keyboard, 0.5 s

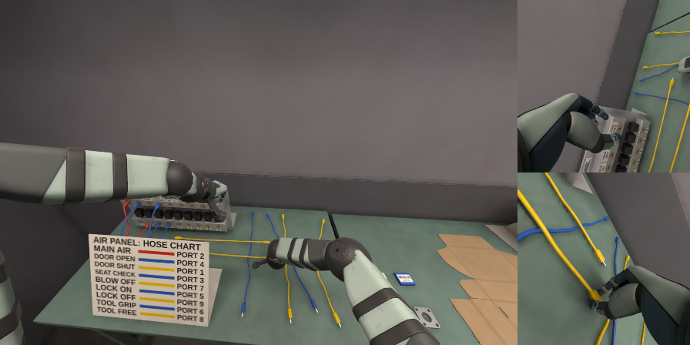R 80 764 418, 14 99 1, 5 -2 100, 3, tips 13 28 105, 13 51 106, 5 36 62, -8 34 55. L -137 415 406, -22 96 16, -41 6 -91, 17, tips 13 -19 105, 13 -60 105, 5 -37 62, -8 -34 55. Base. Camera 1598, 0 58 82, 100 0 0

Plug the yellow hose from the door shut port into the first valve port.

R> x3 thumb 1 8 -4 index 1 -9 -3 middle 0 0 -6 ring 0 0 -4
